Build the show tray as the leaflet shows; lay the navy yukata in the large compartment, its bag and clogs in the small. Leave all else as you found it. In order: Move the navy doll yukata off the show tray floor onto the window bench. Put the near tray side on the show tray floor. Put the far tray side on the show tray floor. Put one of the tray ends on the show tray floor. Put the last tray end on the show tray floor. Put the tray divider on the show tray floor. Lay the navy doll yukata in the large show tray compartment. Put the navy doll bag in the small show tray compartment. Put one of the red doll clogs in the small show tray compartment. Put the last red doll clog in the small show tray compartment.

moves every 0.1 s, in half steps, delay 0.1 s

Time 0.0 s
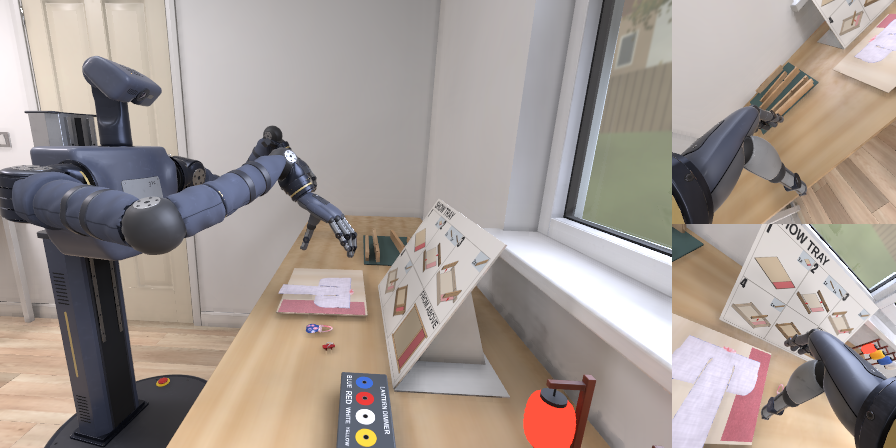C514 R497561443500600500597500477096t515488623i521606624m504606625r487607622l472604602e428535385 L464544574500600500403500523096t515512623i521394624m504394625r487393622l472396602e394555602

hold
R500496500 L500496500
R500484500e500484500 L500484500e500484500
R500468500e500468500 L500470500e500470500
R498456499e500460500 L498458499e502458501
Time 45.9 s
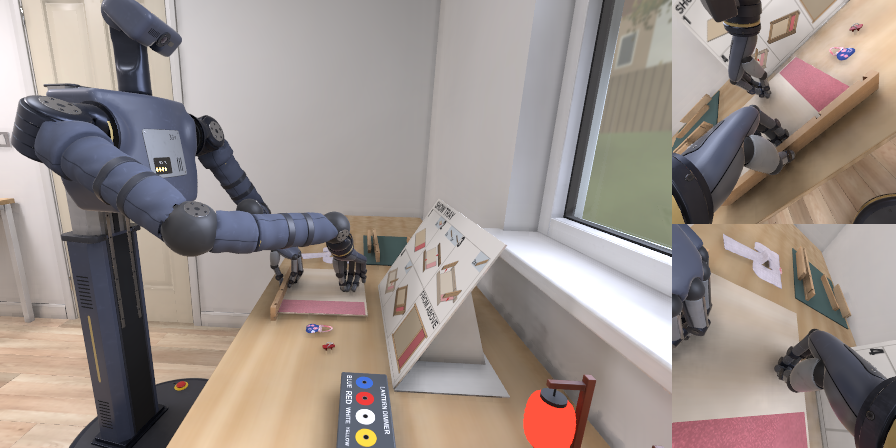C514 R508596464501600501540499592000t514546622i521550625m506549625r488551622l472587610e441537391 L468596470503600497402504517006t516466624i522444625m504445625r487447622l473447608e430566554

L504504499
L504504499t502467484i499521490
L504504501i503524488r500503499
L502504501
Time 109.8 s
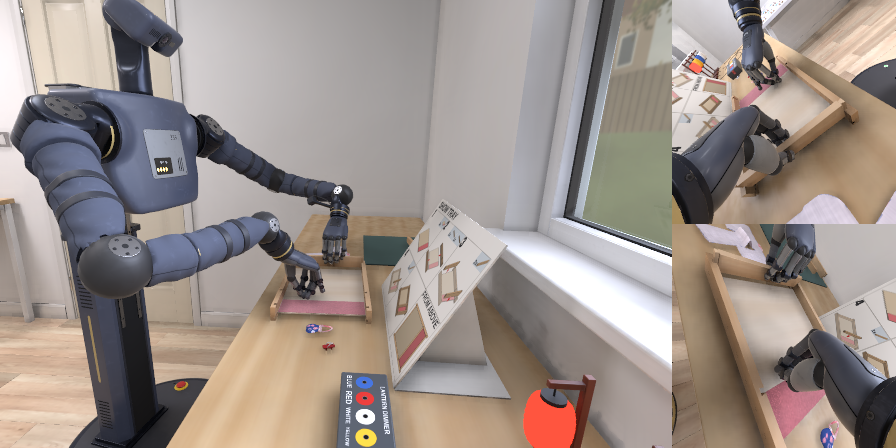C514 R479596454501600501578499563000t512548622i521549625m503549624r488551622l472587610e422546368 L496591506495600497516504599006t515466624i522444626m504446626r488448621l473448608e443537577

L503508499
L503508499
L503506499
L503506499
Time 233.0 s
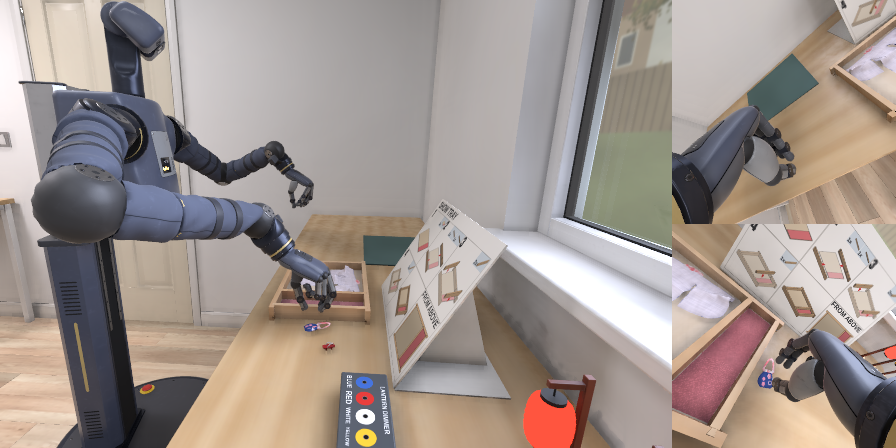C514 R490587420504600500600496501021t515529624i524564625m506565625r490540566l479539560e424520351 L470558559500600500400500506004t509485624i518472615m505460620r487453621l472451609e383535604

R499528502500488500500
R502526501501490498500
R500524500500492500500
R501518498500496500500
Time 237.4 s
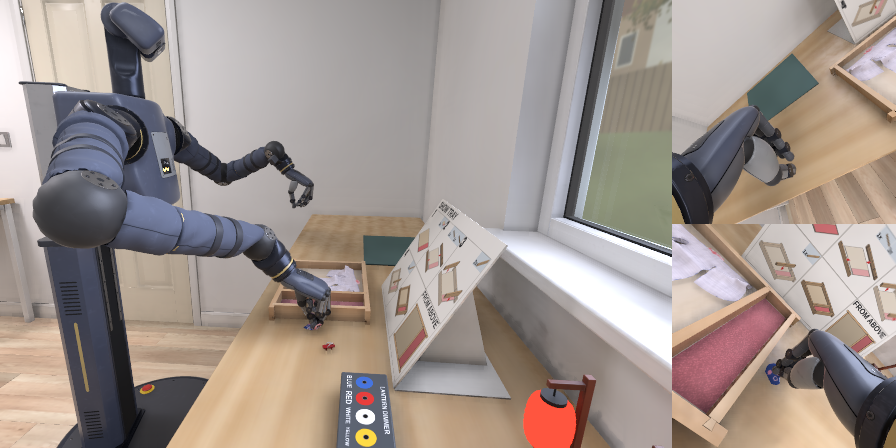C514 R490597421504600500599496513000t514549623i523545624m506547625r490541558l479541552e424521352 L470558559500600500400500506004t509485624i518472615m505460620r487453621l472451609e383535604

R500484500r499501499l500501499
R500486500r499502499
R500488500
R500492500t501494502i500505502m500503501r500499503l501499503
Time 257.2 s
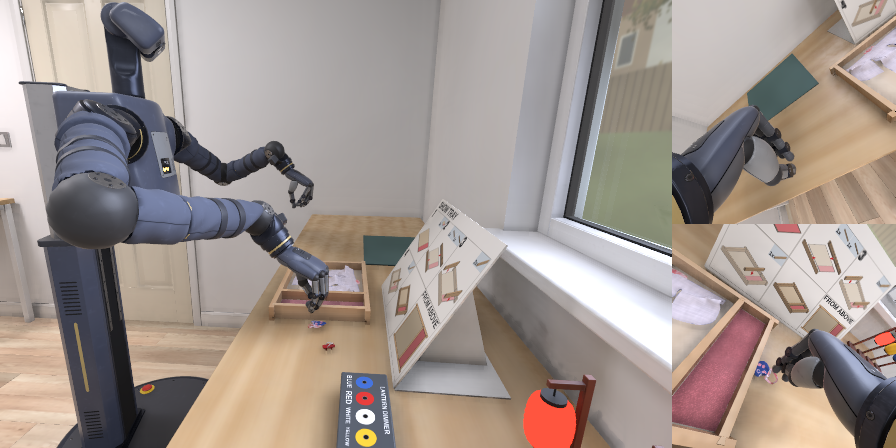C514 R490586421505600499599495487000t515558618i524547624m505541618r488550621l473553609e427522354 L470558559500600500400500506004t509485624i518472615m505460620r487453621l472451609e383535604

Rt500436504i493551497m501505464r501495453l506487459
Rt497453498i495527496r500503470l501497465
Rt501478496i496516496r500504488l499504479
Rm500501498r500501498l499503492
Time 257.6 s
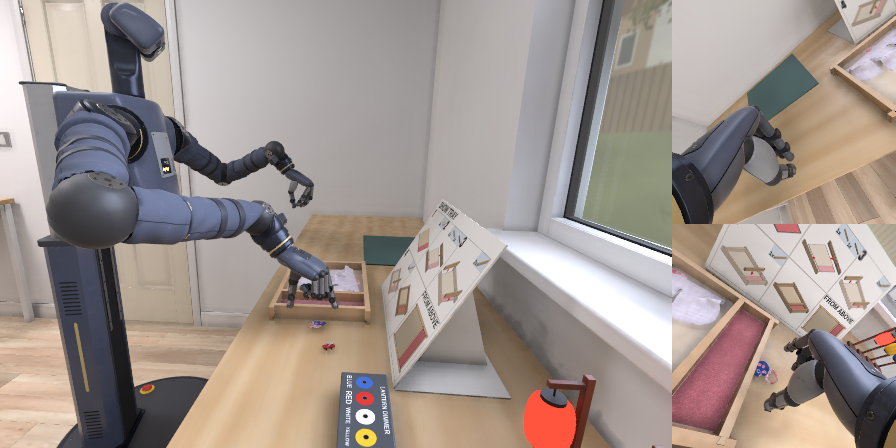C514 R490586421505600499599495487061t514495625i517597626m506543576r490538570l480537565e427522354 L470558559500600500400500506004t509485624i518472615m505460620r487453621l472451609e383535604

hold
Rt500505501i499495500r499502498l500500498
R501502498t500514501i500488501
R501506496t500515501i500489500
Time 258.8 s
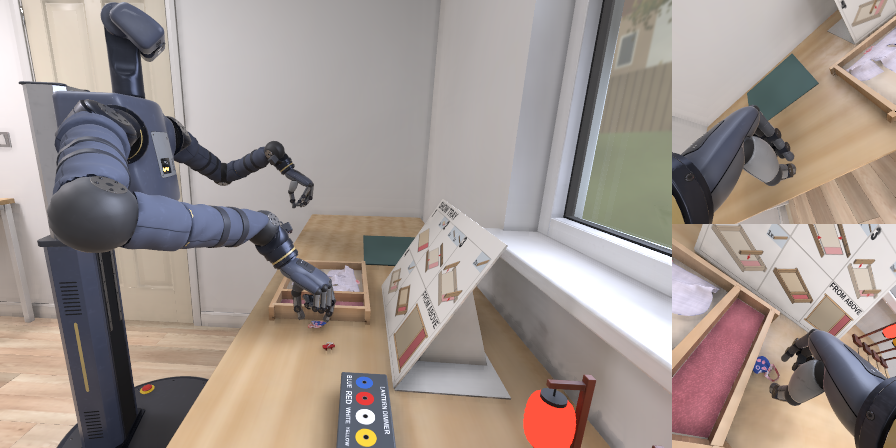C514 R491593418501600500599499484025t515519625i515574625m506543574r490540566l479539560e427523354 L470558559500600500400500506004t509485624i518472615m505460620r487453621l472451609e383535604

R499520502t501512498i501486498m500500498r500500499l500500499
R499518502t500501500i500499500m500500499
R500512500t499500500i499501500m500500501r500500501l500500501
R500508500t499497501m500500501r500500501l500500501
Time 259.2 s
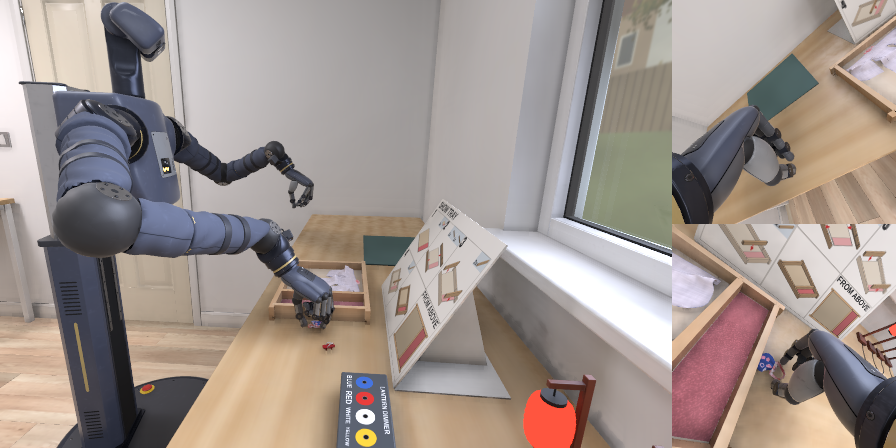C514 R491597418500600499599500484018t516523624i516569625m506543573r490540565l479539559e427525355 L470558559500600500400500506004t509485624i518472615m505460620r487453621l472451609e383535604

R500504500
hold
hold
R499500497500500494500t500504500i500499500
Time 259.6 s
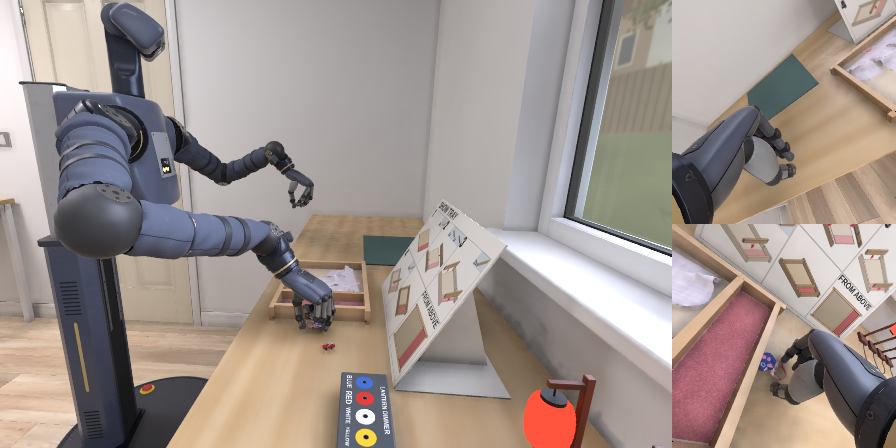C514 R491598418500600499599500484021t515522625i515571625m506543574r490540566l478539560e427526355 L470558559500600500400500506004t509485624i518472615m505460620r487453621l472451609e383535604

R499500496500500489500t500512499i500491500
R499500497t500514499i501489500
R500500500499500497500t500511500i501488500
R500500500t500502499i500497499r500500499
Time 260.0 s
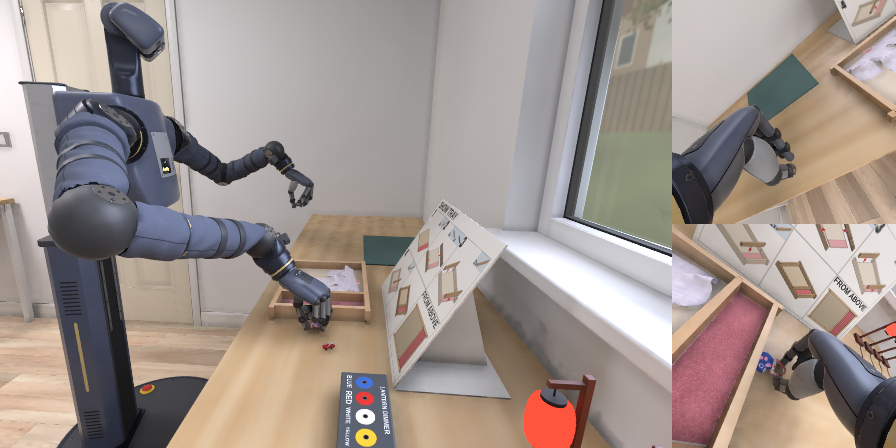C514 R491598418505600499599495484004t515533624i516563625m506543574r490540566l478539560e426526354 L470558559500600500400500506004t509485624i518472615m505460620r487453621l472451609e383535604

Rt501506498i501493498m500500498r500500497l501500498
Rt501508498i501492498m500500497
Rm500500497r500500497l501500497
Rm500500497r500500497
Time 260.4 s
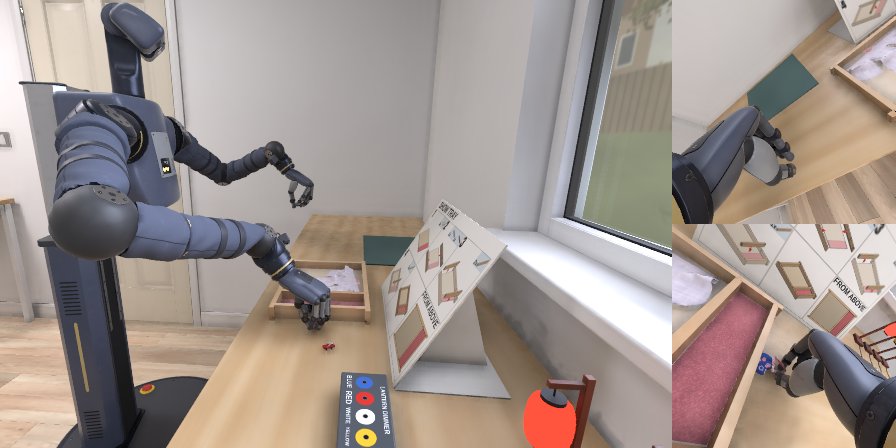C514 R491598418505600499599495484000t516540623i517554624m506543572r490540564l479539558e426526354 L470558559500600500400500506004t509485624i518472615m505460620r487453621l472451609e383535604

Rt500504499m500500497r500500497l501500497
Rt500505499i501496499m500500497r500500497
R500496500m500500497r500500497l500500498
R500494500m500500497r500501497l500500498
R498492499t500504499m500500497l500501498
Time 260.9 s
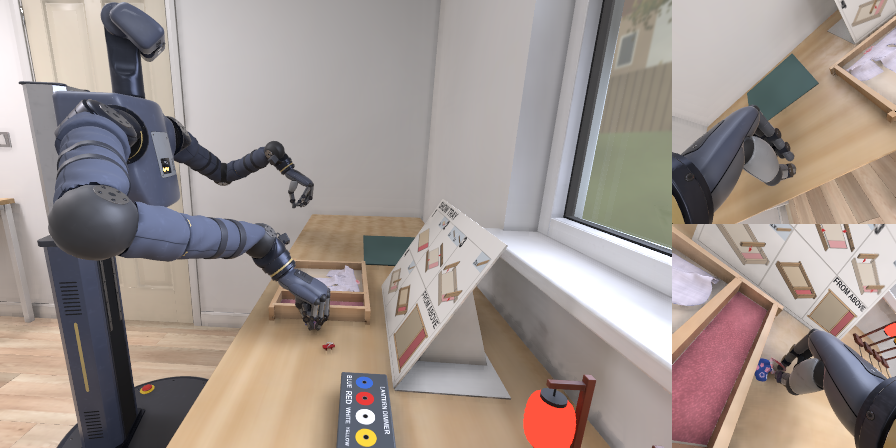C514 R491597418505600499599495484000t516541623i517554624m506544568r490540560l479539555e426526354 L470558559500600500400500506004t509485624i518472615m505460620r487453621l472451609e383535604

R498490499t500502499i500498499m500501498
R501486498t500501500i500499500m500501500r499502500l500501500
R501484498t499500500i499500500m500500502r500501502l500500501e503488497
R500482500m500499503r500500503l500500502
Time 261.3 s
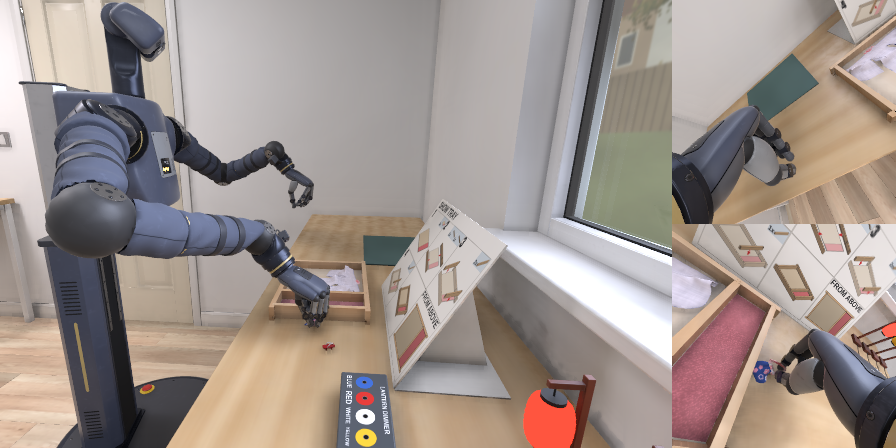C514 R491595417505600499599495484000t516541623i517554625m506544565r490541558l479540553e425525354 L470558559500600500400500506004t509485624i518472615m505460620r487453621l472451609e383535604

R500482500t500499500m500499503r500499503l501499503
R501482498i500501500m500500503r500499503
R499482497m500500503l500500502
R498482499m500500503r500500502l500500502
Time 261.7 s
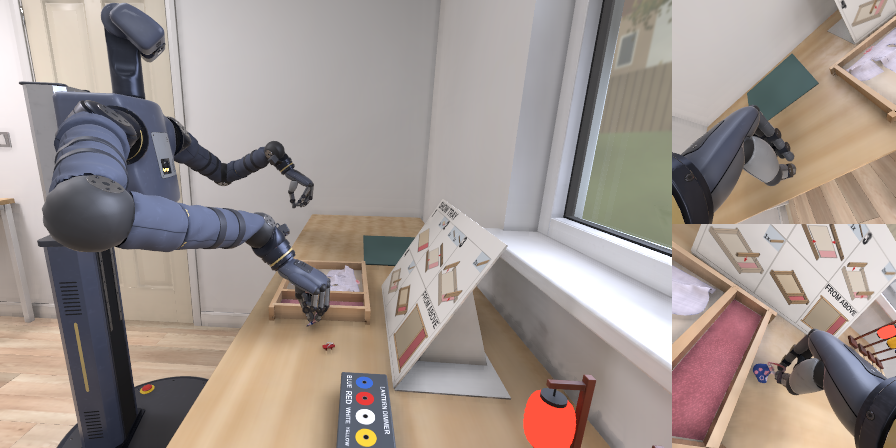C514 R491591417505600499599495484000t515540624i516555625m506543569r490541562l479539556e426523353 L470558559500600500400500506004t509485624i518472615m505460620r487453621l472451609e383535604

R499482497
R501482498t500502500i500498500
R500482500i500497499m500500498r500500499l500500499
R500486500r500500498l500500498
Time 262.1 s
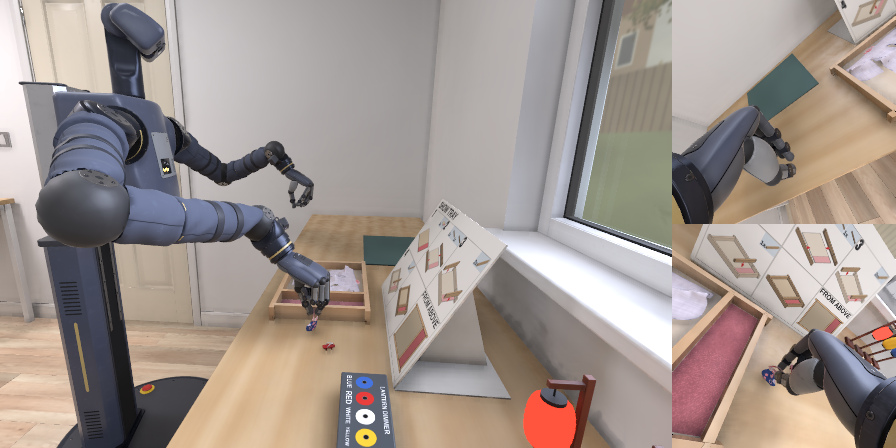C514 R491587417505600499599495484000t515540624i516555625m506543572r490541564l479539558e425521352 L470558559500600500400500506004t509485624i518472615m505460620r487453621l472451609e383535604

R501490498i500499500
R501494498t500500499
Ri500501500r500500501l500500501
Rt501500500m500500501
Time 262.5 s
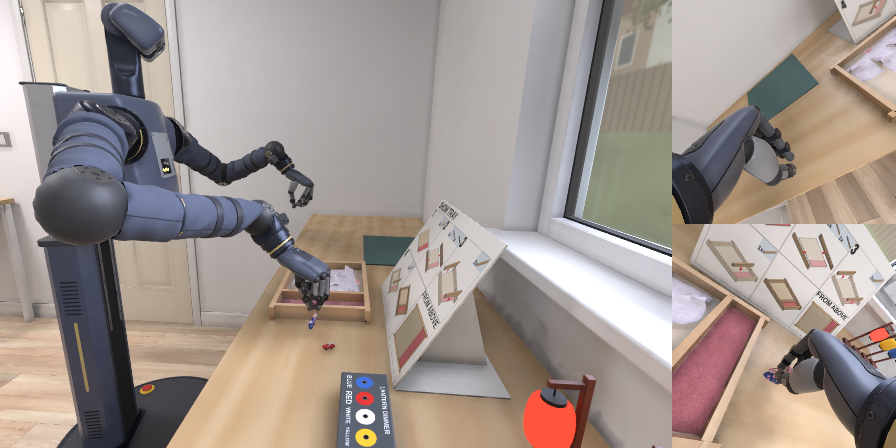C514 R491585417505600499599495484000t515540624i516555625m507543570r490541562l479539556e425520352 L470558559500600500400500506004t509485624i518472615m505460620r487453621l472451609e383535604

Rt500500501m500500502
Rt500502500i500499500r500500501
Rt500503499i500497499m500500499r500500499
Rt500502499i500498500l501500499
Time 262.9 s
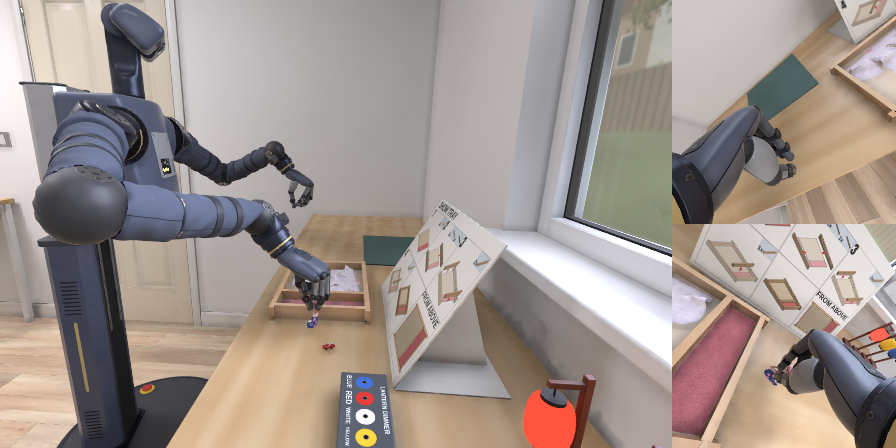C514 R491585417505600499599495484000t515540624i516555625m507543571r490541563l478539557e425520352 L470558559500600500400500506004t509485624i518472615m505460620r487453621l472451609e383535604

Ri500499500
Rt500500501
Rt500499500m500500501r500500501
Ri500501500l500500501
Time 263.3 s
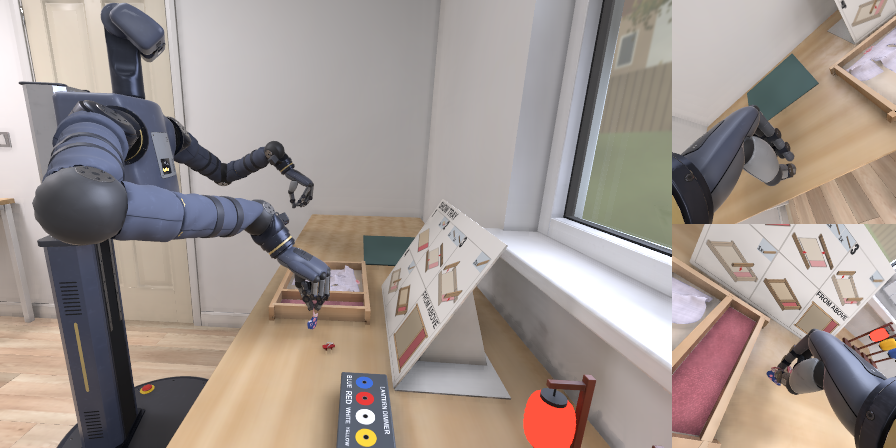C514 R491585417505600499599495484000t515541623i516554625m507543570r490540562l479539556e425520352 L470558559500600500400500506004t509485624i518472615m505460620r487453621l472451609e383535604

Ri500500501
Rm500500501r500500501
Rl500500501
Ri500500499m500500501r500500501
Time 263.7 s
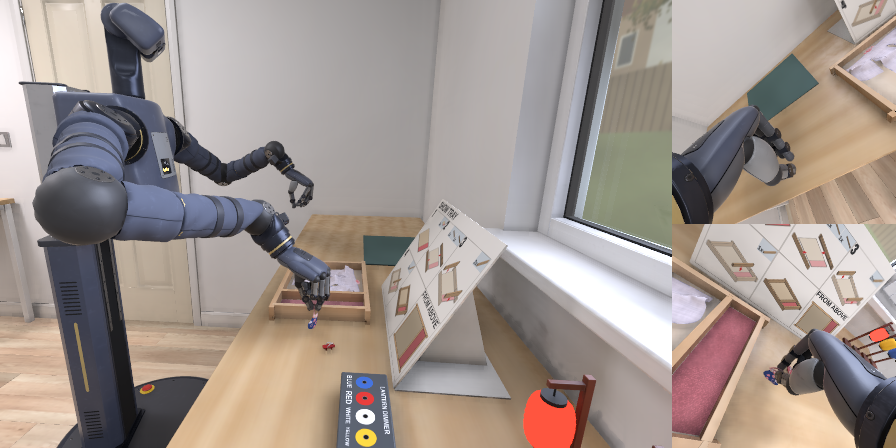C514 R491585417505600499599495484000t515540623i516555626m507543571r490540563l479539557e425520352 L470558559500600500400500506004t509485624i518472615m505460620r487453621l472451609e383535604

hold
Rt500500501m500500501l500500501
Rr500500501
hold
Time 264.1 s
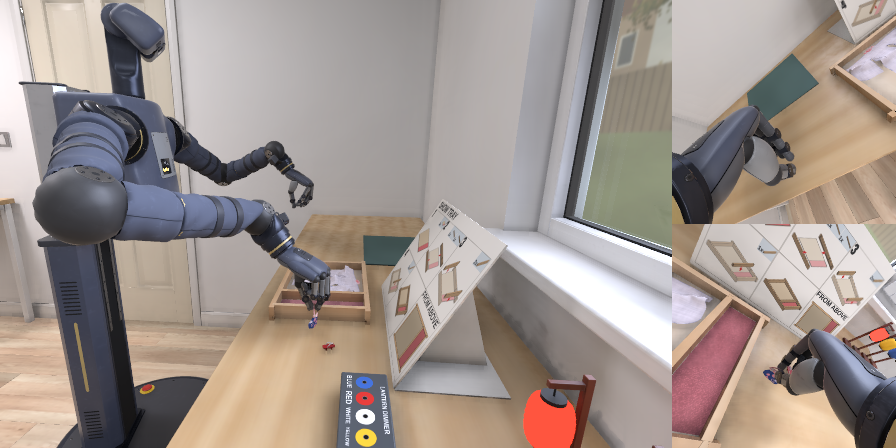C514 R491585417505600499599495484000t515540624i516555625m507543572r490540564l479539558e425520352 L470558559500600500400500506004t509485624i518472615m505460620r487453621l472451609e383535604

hold
hold
Rm500500501
hold
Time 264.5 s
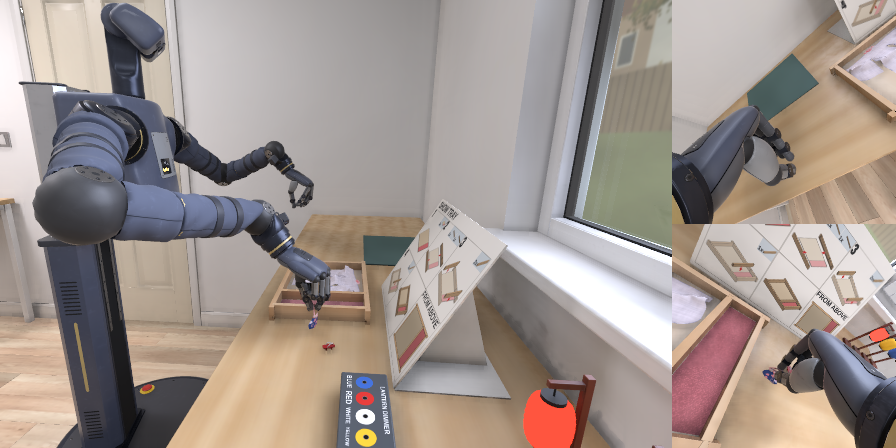C514 R491585417505600499599495484000t515540624i516555625m507543572r490540565l479539558e425520352 L470558559500600500400500506004t509485624i518472615m505460620r487453621l472451609e383535604

R500498500t500504499i500497500
R500494500t501508497i501492498m500500497r500500497l500500498
R500490500t501508497l501500497
R500484500500498500500t501508497i501492497m500500497r500500497
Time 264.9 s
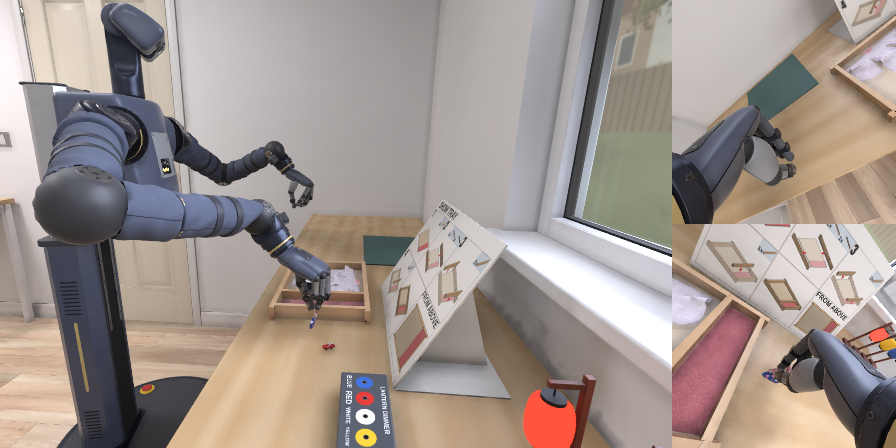C514 R491585417505600499599495484000t515542624i516554625m507543573r490540564l478539558e425520352 L470558559500600500400500506004t509485624i518472615m505460620r487453621l472451609e383535604

R500478500m500500497r500500497l501501498
R500472500500498500500m500500497l500501498
R497472501500496500500m500500497r500500497l500500498
R495476507500494500500m500500497l500500498
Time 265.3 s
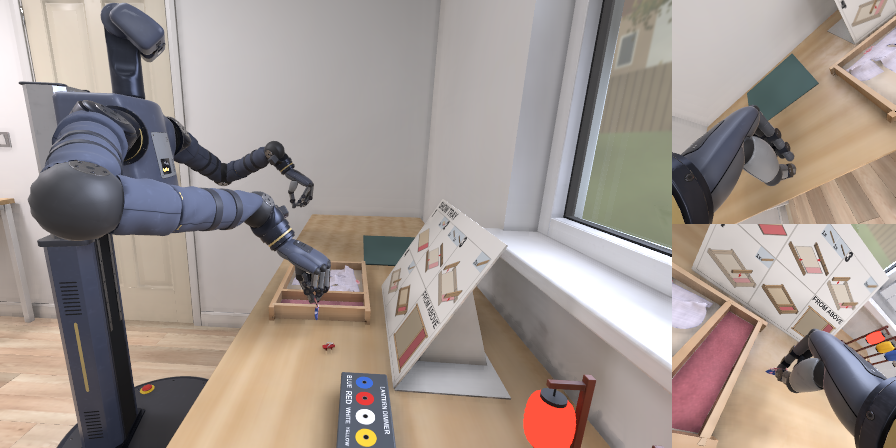C514 R491580417505600499599495486000t515544623i517552625m507543568r490540560l479540555e424518351 L470558559500600500400500506004t509485624i518472615m505460620r487453621l472451609e383535604

R493482514500494500500m500500497r500501497l500501498
R489492519500494500500m500500497l500501498
R488498521500494500500m500501498
R486500522500494500500r499501499l500501499
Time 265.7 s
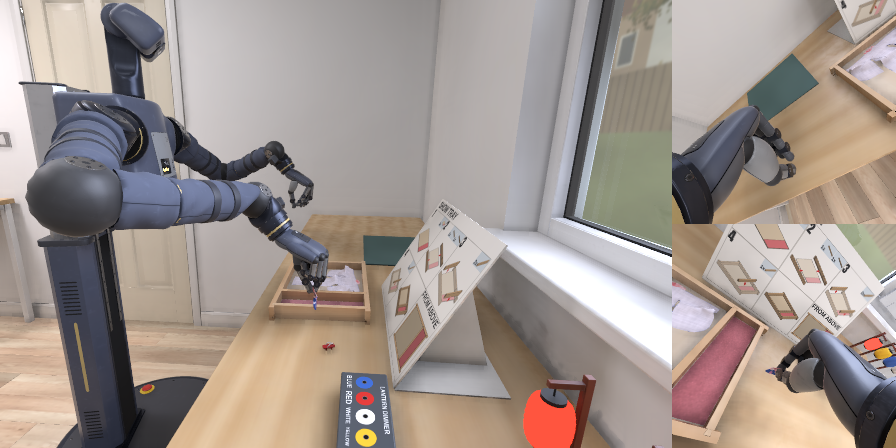C514 R489576419505600499599495490000t515544623i517552625m507544565r491541557l479541552e425517351 L470558559500600500400500506004t509485624i518472615m505460620r487453621l472451609e383535604

R486500522500494500500m500501499
R485500524500492500500r499502499
R487500525500492500500
R487502525500494500500e512502509
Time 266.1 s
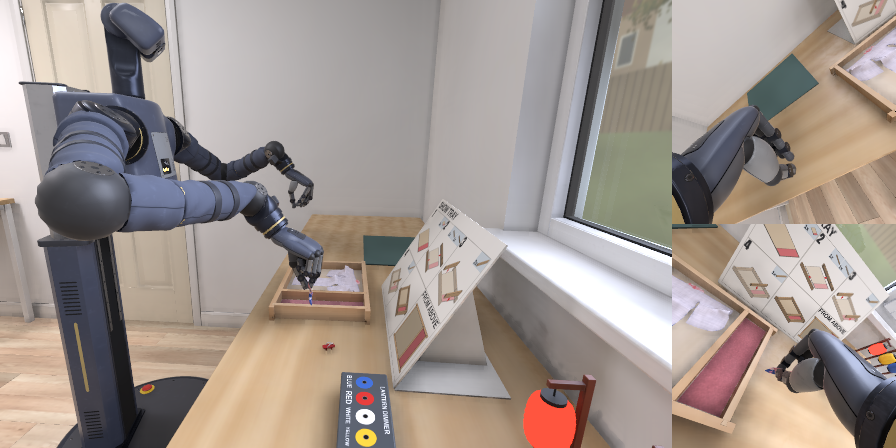C514 R486576424505600499600495495000t515544623i517552625m507545563r490542556l478542551e426519352 L470558559500600500400500506004t509485624i518472615m505460620r487453621l472451609e383535604

R487502523500494500500
R489500524500494500500
R487500525500494500500
R487500525500494500500
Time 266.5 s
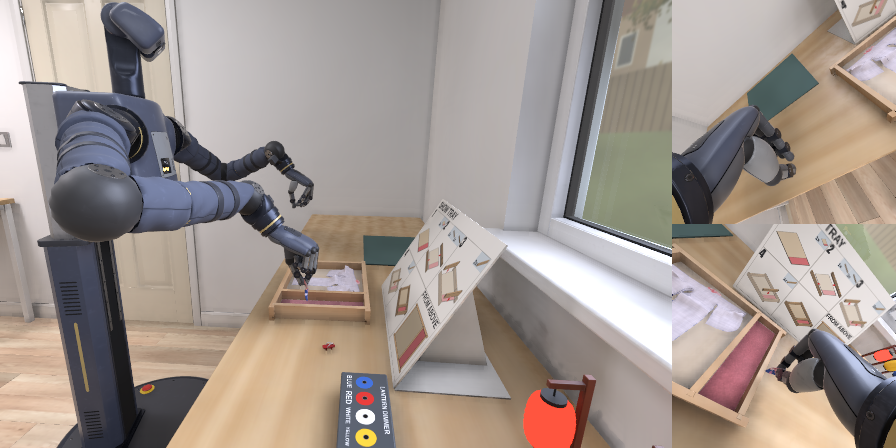C514 R483576430505600499600495500000t515544623i517552625m507545563r490543556l478542551e428520354 L470558559500600500400500506004t509485624i518472615m505460620r487453621l472451609e383535604

R487500523502494501500
R487500523500494500500
R487500523500492500500
R487500525500492500500
